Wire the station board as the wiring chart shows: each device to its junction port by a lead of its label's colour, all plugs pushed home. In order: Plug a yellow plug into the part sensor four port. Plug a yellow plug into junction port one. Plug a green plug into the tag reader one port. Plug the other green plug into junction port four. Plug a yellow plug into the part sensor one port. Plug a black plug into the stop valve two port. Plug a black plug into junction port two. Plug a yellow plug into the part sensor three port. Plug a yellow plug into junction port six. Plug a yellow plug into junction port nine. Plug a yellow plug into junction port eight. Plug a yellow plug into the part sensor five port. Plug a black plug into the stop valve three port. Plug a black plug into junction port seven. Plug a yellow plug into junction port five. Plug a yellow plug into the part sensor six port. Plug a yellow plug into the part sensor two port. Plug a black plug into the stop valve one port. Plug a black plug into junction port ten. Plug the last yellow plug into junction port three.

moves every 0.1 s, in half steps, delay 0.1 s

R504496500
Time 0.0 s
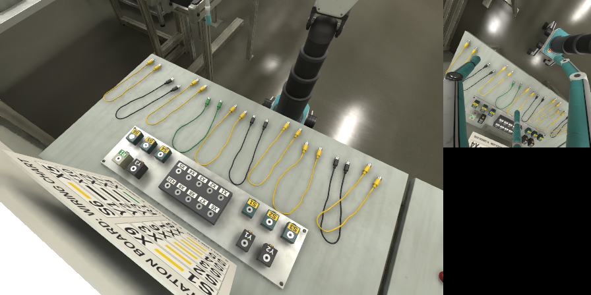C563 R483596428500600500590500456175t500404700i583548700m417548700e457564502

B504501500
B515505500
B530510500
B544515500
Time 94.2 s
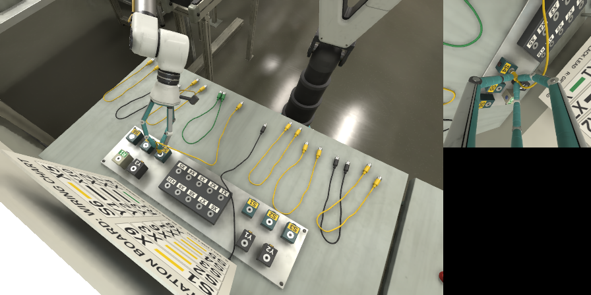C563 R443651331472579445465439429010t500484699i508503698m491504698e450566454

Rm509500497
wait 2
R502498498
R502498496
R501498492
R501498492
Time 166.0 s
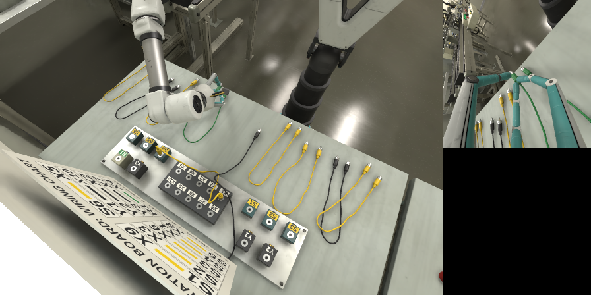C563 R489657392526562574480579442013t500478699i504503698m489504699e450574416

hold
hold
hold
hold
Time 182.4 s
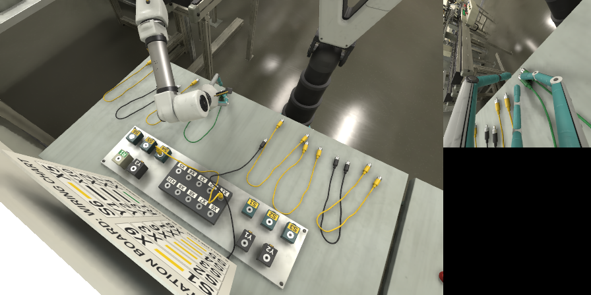C563 R491664399524562575482579441024t500478699i514507699m485509699e450576419

R515498495i503508502
hold
R506500499
R498502498i503508502
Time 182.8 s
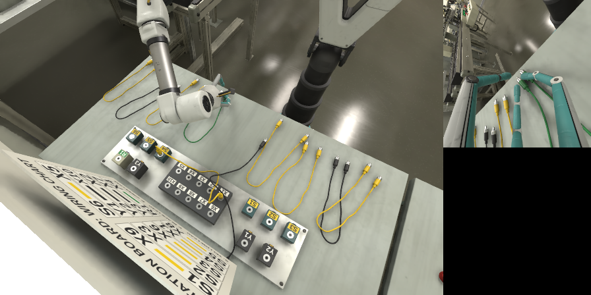C563 R493664398524562575482579441025t500478699i515508699m485509699e451577418

R492504495
R491506493
R491510491i503509501
R493512491i503509501
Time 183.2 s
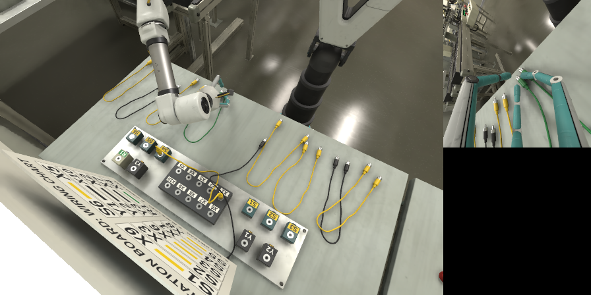C563 R492664397524562575482579441025t500478699i516506699m485509699e451577417

R497514494i504509502
R498512496i504509502
R500512498i504509502
Ri504509502
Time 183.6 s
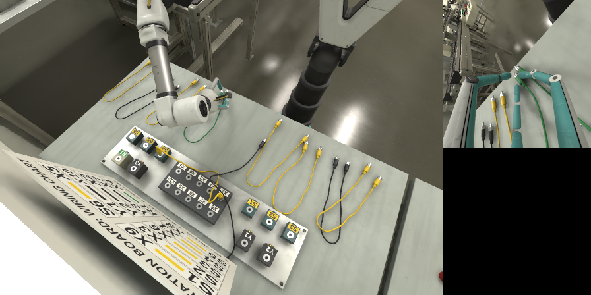C563 R491666395524562575482579441023t500478699i515500697m485509699e451578416

Ri504509502
Ri504509502
hold
Ri504509503
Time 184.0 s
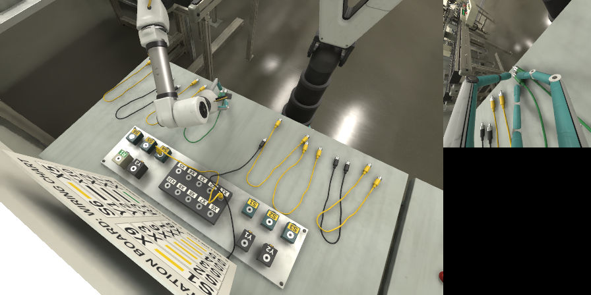C563 R491666395524562575482579441022t500478699i512498695m485509699e451578415

Ri504509503
hold
Ri502508502
Ri499504501
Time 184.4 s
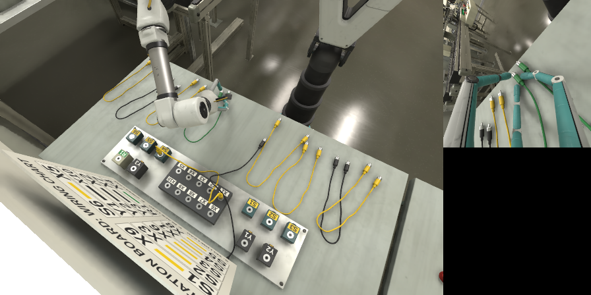C563 R491667395524562575482579441025t500478699i515506698m485508699e451578415

Ri498503501
Ri498501501
Ri500500501
R502496500i501499501
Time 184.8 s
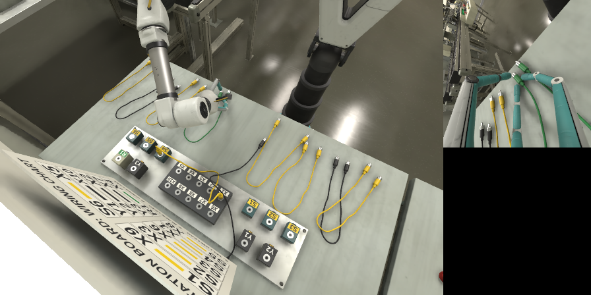C563 R491667395524562575482579441024t500478699i514509699m485509699e451578415

R500494498i503499501
R499492494
R497492486i500501500
R498494480
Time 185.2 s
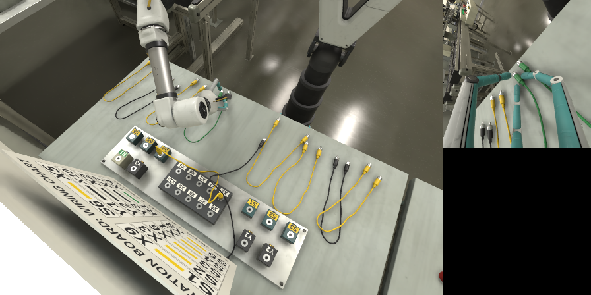C563 R490666395524562575482579441025t500478699i516508700m485509699e451578415

R496496476e504496478
R497498472
R495498469
R495498469
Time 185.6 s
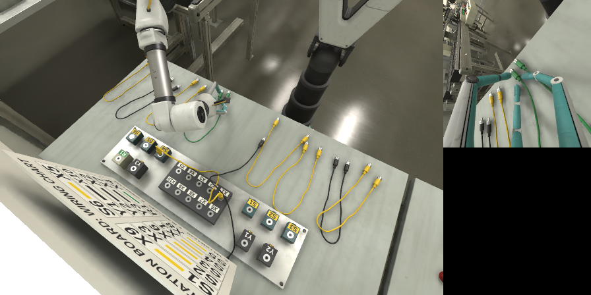C563 R489666390524562575482579441025t500478699i515509700m485509699e452577412

R493498469
R493498467
R493498467
R495496467
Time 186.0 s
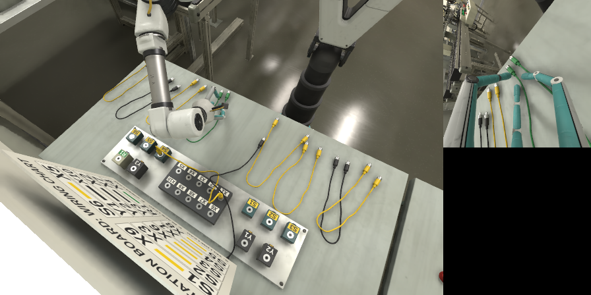C563 R488666385524562575482579441025t500478699i515509700m485509699e453578407

R497496472
R496496478
R500498484
R499496492
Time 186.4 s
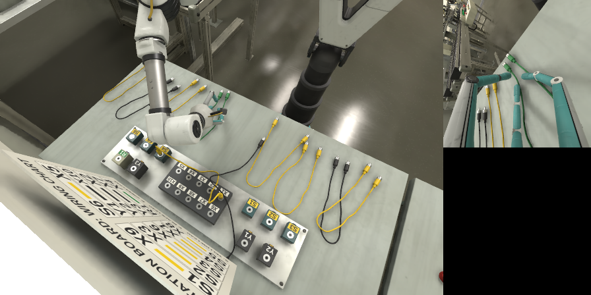C563 R487666380524562575482579441025t500478699i515509700m485509699e455579403

R502486496
R504478502
R505472509
R510474521500502500500
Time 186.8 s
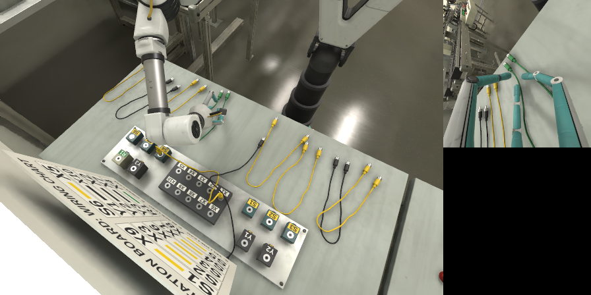C563 R486664379524562575482579441025t500478699i515509700m485509699e455578403

R516480536500504500500
R523488551500506500500
R526496559e485494549
R525500555e488494541
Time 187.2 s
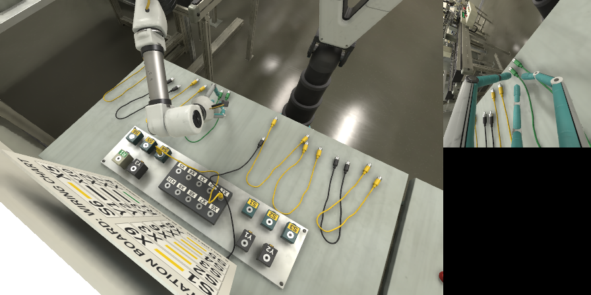C563 R489661385525562574480578441025t500478699i515509700m485509699e453576408

R518500536
hold
hold
hold
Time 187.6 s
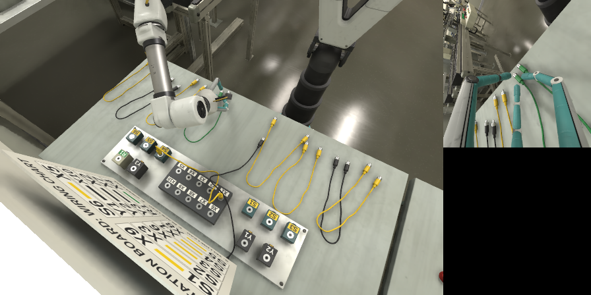C563 R491661391526562574480578441025t500478699i515509700m485509699e451575413

hold
hold
hold
hold
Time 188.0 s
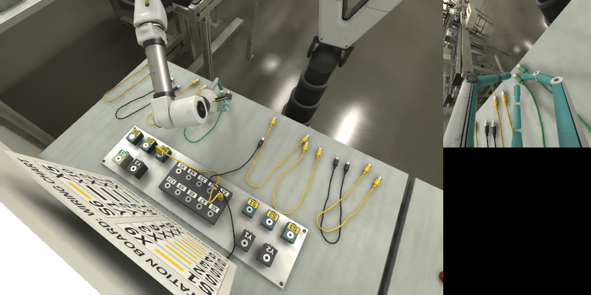C563 R491661391526562574480579441025t500478699i515509700m485509699e451575413

hold
hold
R502506516
R501512528502498500500
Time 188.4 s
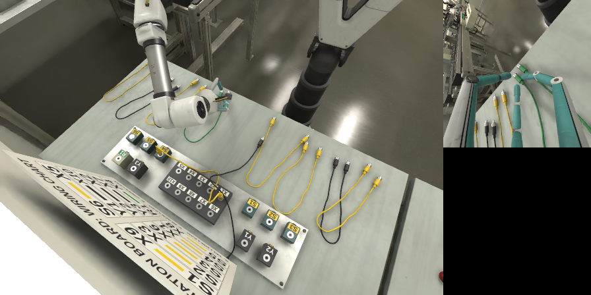C563 R491661391526562574480579441025t500478699i515509700m485509699e451575413

R499518532
R500520524
R501518512
R502514504
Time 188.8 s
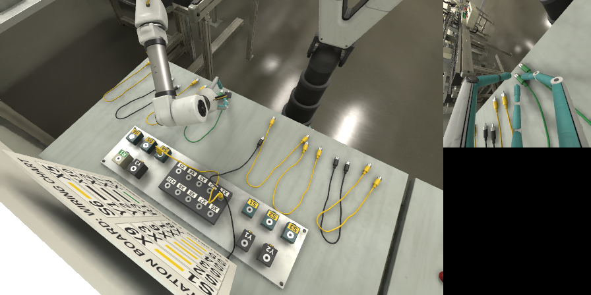C563 R491665395525561575481579442025t500478699i515509700m485509699e451576416

R502510498
R504506498
R504504498
hold
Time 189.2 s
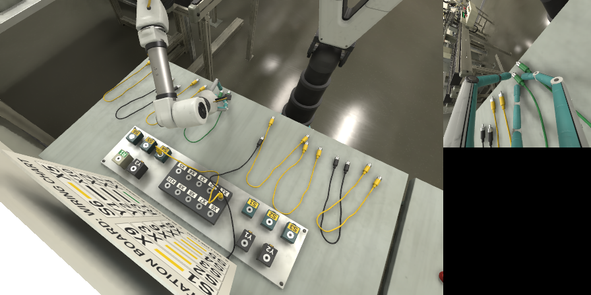C563 R491667395525561575481579442025t500478699i515509700m485509699e451578415

Ri501500500
hold
Ri502501500
Ri502502500
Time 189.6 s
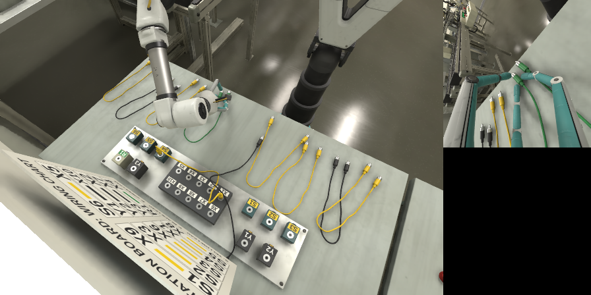C563 R491667395525561575481579442025t500478699i515508699m485508699e451578415

Ri502503501m500501501
Ri501503501m500502501
hold
Ri499503501m500503500
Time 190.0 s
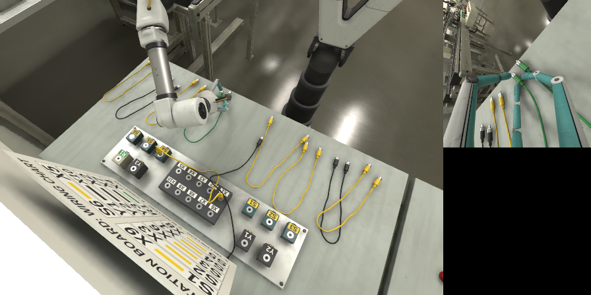C563 R491667395525561575481579442025t500478699i516509699m485508700e451578415

hold
Ri498503501
hold
Ri499503500
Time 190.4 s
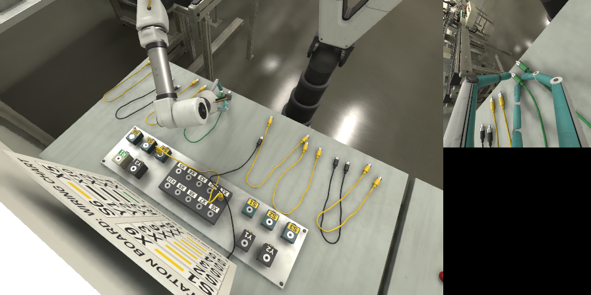C563 R491667395525561575481579442025t500478699i515509700m485509700e451578415

hold
hold
hold
hold
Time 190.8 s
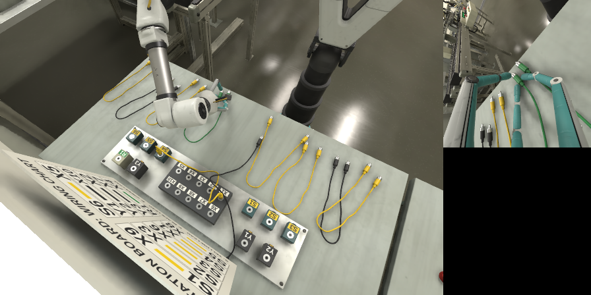C563 R491667395525561575481579442024t500478699i514509700m485509699e451578415

hold
hold
hold
Ri497497500m503498500
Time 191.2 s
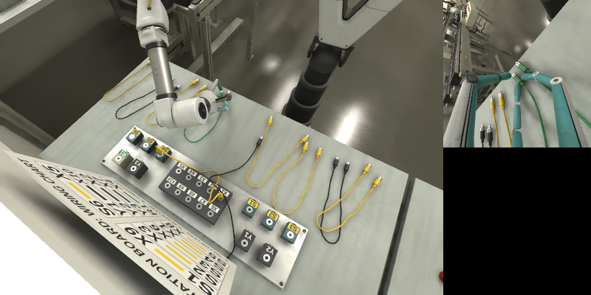C563 R491667395525561575481579442024t500478699i514509700m485509699e451578415

Ri496496500m503497500
hold
Rm502499500
hold
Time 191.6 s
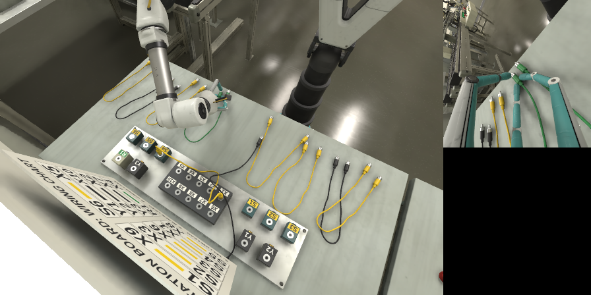C563 R491667395525561575481579442020t500478699i511505700m487507700e451578415

Ri498499500m503499500
Rm503498500
Ri497498500
hold
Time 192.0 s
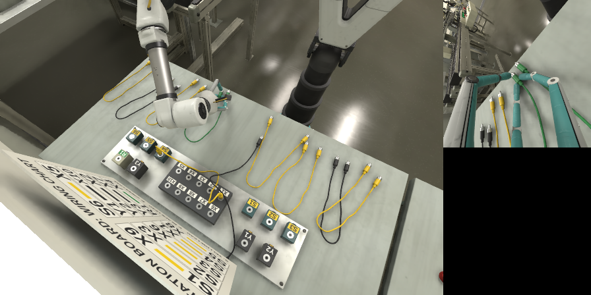C563 R491667395525561575481579442020t500478699i512505700m487506700e451578415

hold
hold
Ri491499497m508498497
Ri490501497
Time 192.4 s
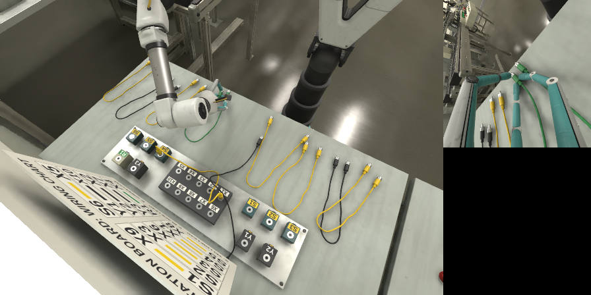C563 R491667395525561575481579442019t500478699i511504701m487506701e451578415

Ri490501497
Ri490501497
Rm509498498
hold
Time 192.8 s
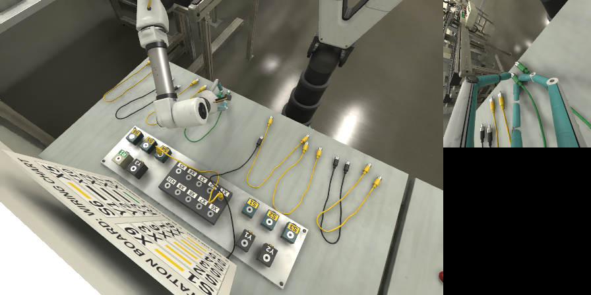C563 R491667395525561575481579442018t500478699i509505700m487506700e451578415

hold
hold
hold
R496482496496502504500
R489464489491502505500
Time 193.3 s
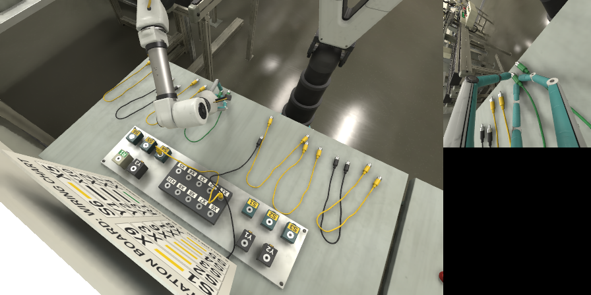C563 R491667395525561575481579442018t500478699i509505700m487506701e451578415

R474444477481504510500
R463434468472506515500
R452432459466508519500
R446436454464508520500
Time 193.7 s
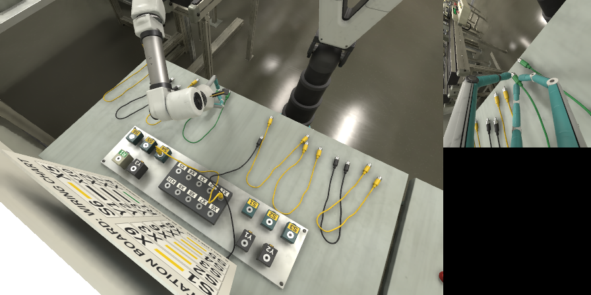C563 R487660392523569569476572436018t500478699i509505700m487506701e450573420

R443442452464508520500
R441446452464506520500
R439450452464506520500
R439456450464508522500e497468546
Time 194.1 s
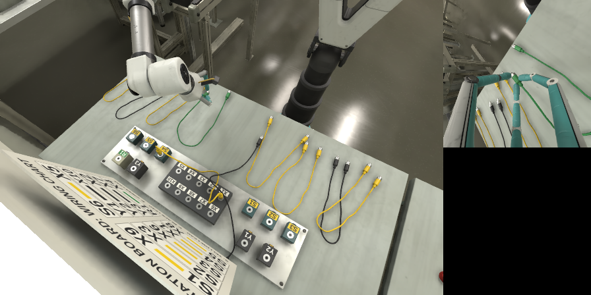C563 R477652382517584551465554423018t500478699i509505700m487506701e448566429

R439462450464508522500
R439464448464508522500
R437464447462508520500
R437468449462508520500
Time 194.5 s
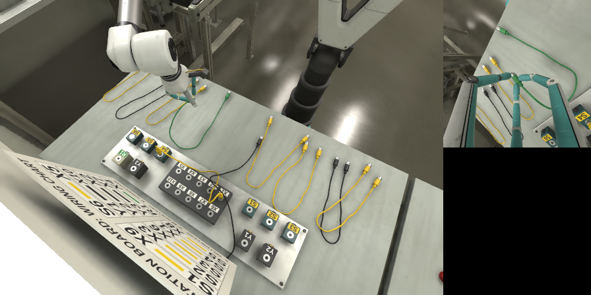C563 R465646372508595531456531416018t500478699i509505700m487506701e448561436

R437472449462508522500
R437476447462506522500
R437478447462506522500
R437478447462506520500
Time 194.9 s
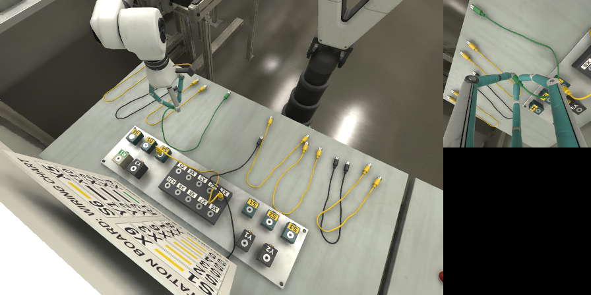C563 R453642362497600509450507414018t500478699i509505700m487506701e448560443

R437480449464508520500
R435482449462508520500
R435486447462508522500
R435490447462508522500e505500529
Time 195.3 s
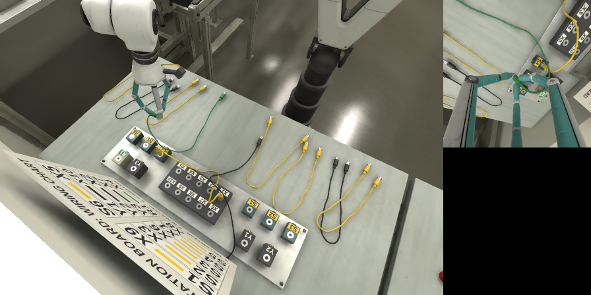C563 R441639351486598488447482417018t500478699i509505700m487506701e449560448

R437494445462508522500
R439498444462508522500
R439504444462508522500
R440510442464508520500
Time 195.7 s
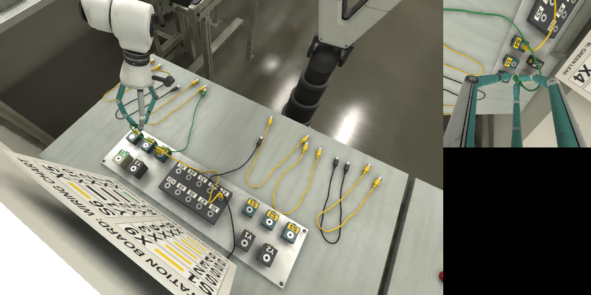C563 R429637340473591468447458426018t500478699i509505700m487506701e449561452

R438520437470506517500
R438530435479504512500
R447538446
R460538462494500503500
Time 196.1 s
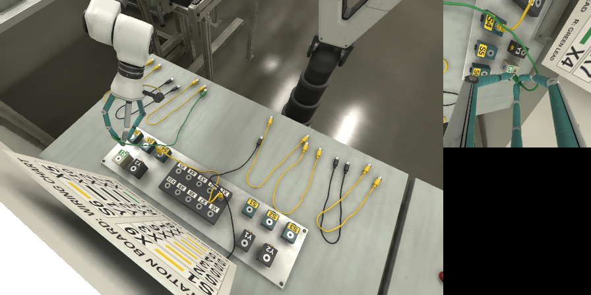C563 R416641327462580453449440438018t500478699i509505700m487506701e449563447

R478526480
hold
hold
hold
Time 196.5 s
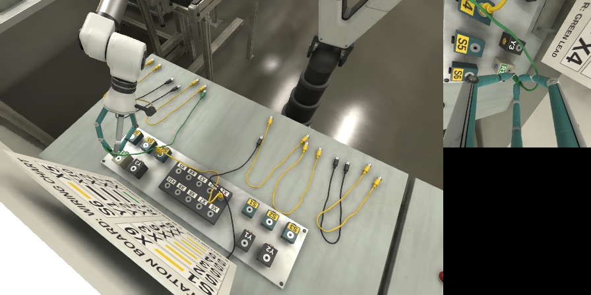C563 R411646324462579452450439439018t500478699i509505700m487506701e448564444

hold
hold
hold
hold
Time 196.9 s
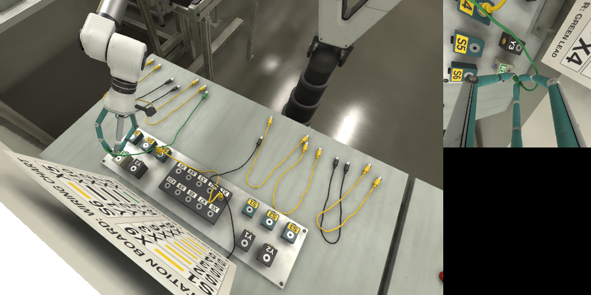C563 R411646324462579452450438439018t500478699i509505700m487506701e448564444

hold
hold
hold
hold
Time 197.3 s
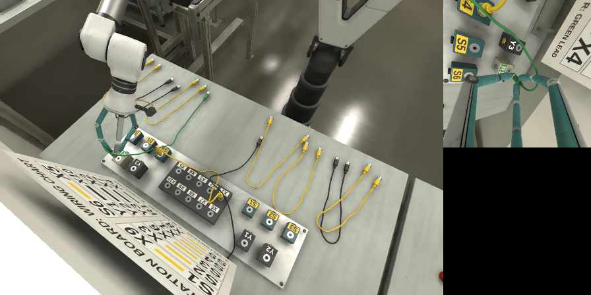C563 R411646324462579452450438439018t500478699i509505700m487506701e448564444

hold
hold
hold
hold
